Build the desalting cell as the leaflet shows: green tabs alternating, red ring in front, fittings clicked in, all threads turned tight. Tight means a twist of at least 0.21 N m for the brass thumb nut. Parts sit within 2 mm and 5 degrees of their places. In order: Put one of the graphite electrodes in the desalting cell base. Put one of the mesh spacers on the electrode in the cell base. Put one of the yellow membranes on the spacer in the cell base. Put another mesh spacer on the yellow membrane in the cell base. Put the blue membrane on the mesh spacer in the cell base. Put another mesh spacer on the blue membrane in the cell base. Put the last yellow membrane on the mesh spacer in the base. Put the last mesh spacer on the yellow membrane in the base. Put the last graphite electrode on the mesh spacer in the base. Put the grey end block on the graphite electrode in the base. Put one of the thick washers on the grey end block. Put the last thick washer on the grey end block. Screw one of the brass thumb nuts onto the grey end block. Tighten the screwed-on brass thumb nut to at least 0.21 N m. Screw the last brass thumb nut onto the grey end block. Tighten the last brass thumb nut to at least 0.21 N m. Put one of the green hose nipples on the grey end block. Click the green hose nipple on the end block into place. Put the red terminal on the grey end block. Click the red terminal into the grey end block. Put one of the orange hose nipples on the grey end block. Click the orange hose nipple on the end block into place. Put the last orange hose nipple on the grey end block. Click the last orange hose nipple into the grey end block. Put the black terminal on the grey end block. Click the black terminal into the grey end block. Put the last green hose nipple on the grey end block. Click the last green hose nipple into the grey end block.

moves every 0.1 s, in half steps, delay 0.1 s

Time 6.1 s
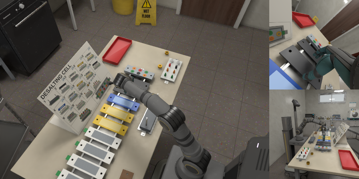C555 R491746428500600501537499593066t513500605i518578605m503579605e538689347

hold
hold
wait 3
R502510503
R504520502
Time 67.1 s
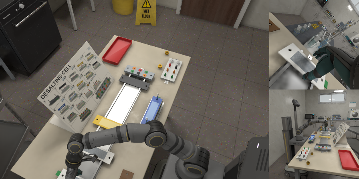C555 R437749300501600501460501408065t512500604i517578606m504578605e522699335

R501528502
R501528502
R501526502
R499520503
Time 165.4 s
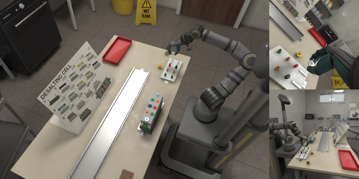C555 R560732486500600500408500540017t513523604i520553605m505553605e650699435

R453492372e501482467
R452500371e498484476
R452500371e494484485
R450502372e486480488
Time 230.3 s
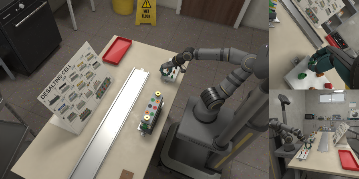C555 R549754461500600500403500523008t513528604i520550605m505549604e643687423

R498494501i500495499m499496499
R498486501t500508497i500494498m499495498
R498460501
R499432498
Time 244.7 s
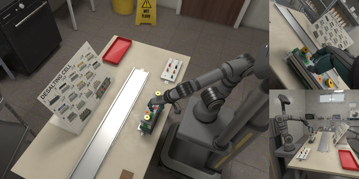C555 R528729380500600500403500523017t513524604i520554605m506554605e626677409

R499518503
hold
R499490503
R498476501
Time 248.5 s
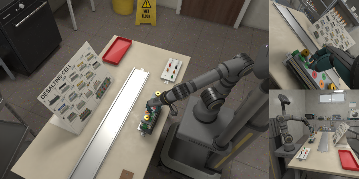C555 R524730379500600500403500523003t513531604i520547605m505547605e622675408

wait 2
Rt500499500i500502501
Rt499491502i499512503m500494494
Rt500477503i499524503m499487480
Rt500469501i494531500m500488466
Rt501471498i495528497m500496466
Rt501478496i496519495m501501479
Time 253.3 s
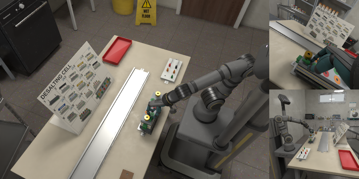C555 R523735376485594469409499542004t513527604i513551606m505537562e627677408

Rt500504500i501494500
Rt500504500i501495500
Rt500504500i501494499
Rt500502499i500496498
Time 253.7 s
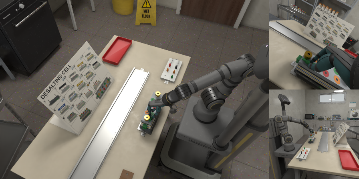C555 R523735376485594469409499542000t513530605i514547606m505537562e627677408

Rt500506497i501492497m500500498
Ri501494498m500500497
Rt500504499i500497499
Rm500500497
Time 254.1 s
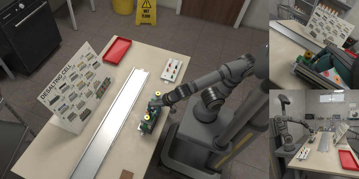C555 R523735376486594469409500542000t513530604i514545605m505537560e627677408

hold
Rt501505499
hold
hold
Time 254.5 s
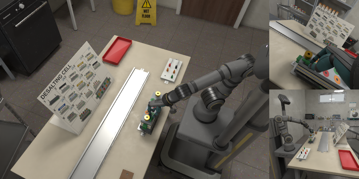C555 R523735376485594469409500542000t513530605i514545605m505537558e627677408

R500498507
R500494512
R503494521
R507494528
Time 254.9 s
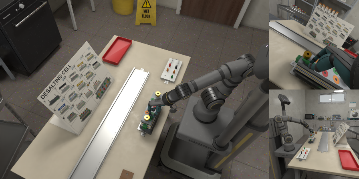C555 R523734377485594469409500542000t513531605i514545606m505537558e628677409

R509496534
R508496537
R499496538
R493496536
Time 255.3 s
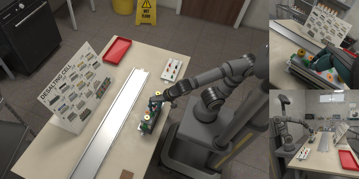C555 R525734382485594469409500542000t513531605i514546606m505537558e631678410

R487496533
R487496529
R489498520
R494498510
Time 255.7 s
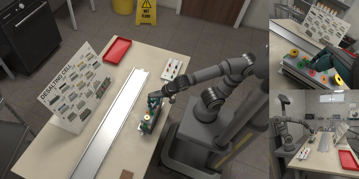C555 R523733388486594469409500541000t513531605i514546606m505537558e630678411

hold
hold
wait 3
R504502511
R510502522
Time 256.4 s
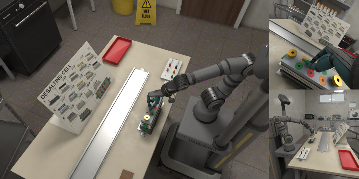C555 R523733388485594469409500542000t513531605i514546606m505537558e630678411

R517504529
R516504528502500499500
R512506521
R505508513
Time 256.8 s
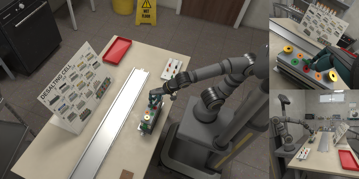C555 R525734392485594469409499542000t513531605i514546606m505537558e633680412

hold
hold
hold
Rt500503499i500498499
Rt500501500i500499500
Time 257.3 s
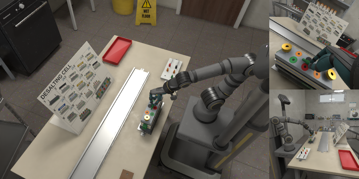C555 R526735394486594470409500542000t513531605i514546606m505537558e634680413

Rt500499500i500501500
Rt500498500i500501500
Rt500498500i500502500
Rt500497500i499503500
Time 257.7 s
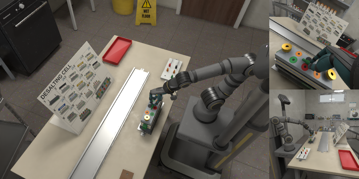C555 R526735394486594470409500542000t513529605i514547606m505537558e634680413

Rt500495500i499507500m500500501
Rt500491500i499510500m500500502
Rt500493500m500499503
Rt500496500
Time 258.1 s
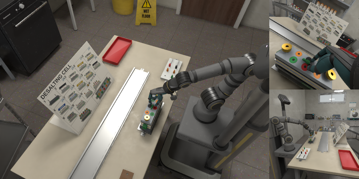C555 R526735394486594470409500542007t513525605i513553606m505537559e634680413

Rm500500502
hold
Rm500501501
Rm500500501
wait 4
R498500501502500499500
R497498499513496495500
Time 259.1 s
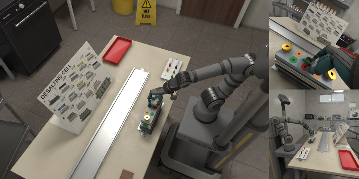C555 R526735394486594470409500542014t513520605i512558606m505536562e634680413

R498496497523492489500
R497496495535492484500e468488489
R496498493538496482500
R495498491541498483500
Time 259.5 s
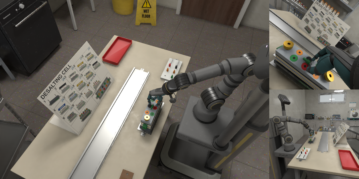C555 R526734393493598484408500538014t513521605i512558606m505536562e631679411

R494500490541500483500
R494500490541500483500
R494500490541500483500
R494500490541500483500
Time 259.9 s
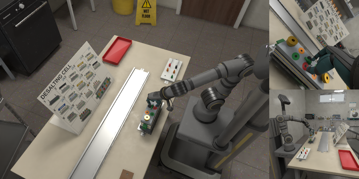C555 R525734392503600509407500538014t513521605i512558606m505536562e623676407

R494502490541500483500
R494502490543500482500
R494502490543500482500
R494502490541500483500
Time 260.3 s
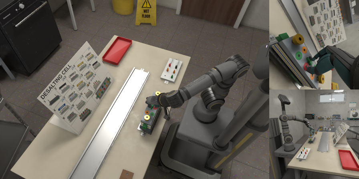C555 R525734391514593533407500538014t513521605i512558606m505536562e613674404

R494504490541500483500
R495506491542500485500
R496508493542500485500
R498508497541500483500
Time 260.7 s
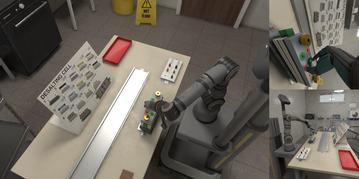C555 R524735390522580555407500538014t513521605i512558606m505536562e602674401

R499506498539500484500
R499504498528500488500
hold
hold
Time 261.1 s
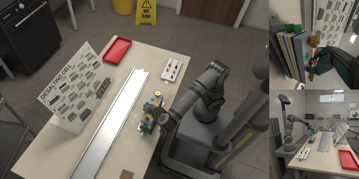C555 R524735389528565570407500538014t513521605i512558606m505536562e592676398

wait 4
Rt500506500i500493500
hold
Rt500506500i501493500
Rt500505500i501492500
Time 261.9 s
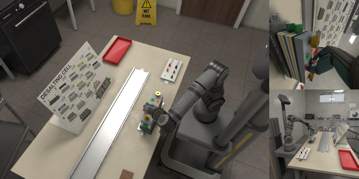C555 R524735389529564571407500538008t513524605i513554606m505536562e591677398

Rt500505500i501493500
Rt500502499i500496499
Rt501505498i501493497
Rt501509497i502490496m500500498
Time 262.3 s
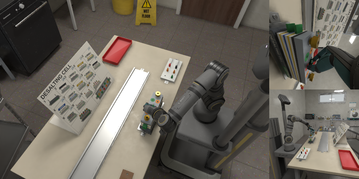C555 R524735389529564571407500538003t512527605i513549607m505536562e591677398

Rt501511497i502490496m500500497
Rt501511497
Rm500500497
Rm500500497
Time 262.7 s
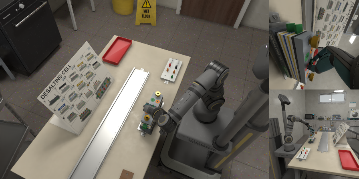C555 R524735389529564571407500538002t513527605i514548606m505536560e591677398

hold
hold
R499486503m500500497
R499474503497500499500
R501470502492500498500
